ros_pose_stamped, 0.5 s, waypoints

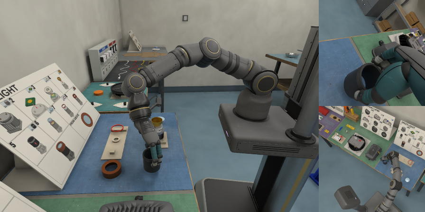R 450 344 889, 0 0 -100, -52 85 0, 46, tips 13 10 104, 18 68 105, 3 69 105. Base. Camera 377 730 1256, 12 -88 -45, -99 -13 0
pose: {position: {x: 0.4505, y: 0.3438, z: 0.8886}, orientation: {x: -0.270, y: 0.963, z: -0.002, w: 0.002}}
gripper: {position: 0.0462}
thumb: {thumb_x: 0.0127, thumb_y: 0.0098, thumb_z: 0.1044}
index: {index_x: 0.0181, index_y: 0.0683, index_z: 0.1052}
middle: {middle_x: 0.0034, middle_y: 0.0688, middle_z: 0.1051}
base: {forward: 0.0000, left: 0.0000, turn_left: 0.000}

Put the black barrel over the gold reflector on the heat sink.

pose: {position: {x: 0.4501, y: 0.3450, z: 0.9284}, orientation: {x: -0.266, y: 0.964, z: -0.002, w: 0.001}}
gripper: {position: 0.0321}
thumb: {thumb_x: 0.0137, thumb_y: 0.0212, thumb_z: 0.1031}
index: {index_x: 0.0172, index_y: 0.0604, index_z: 0.1043}
middle: {middle_x: 0.0036, middle_y: 0.0654, middle_z: 0.1042}
base: {forward: -0.0001, left: 0.0000, turn_left: 0.000}
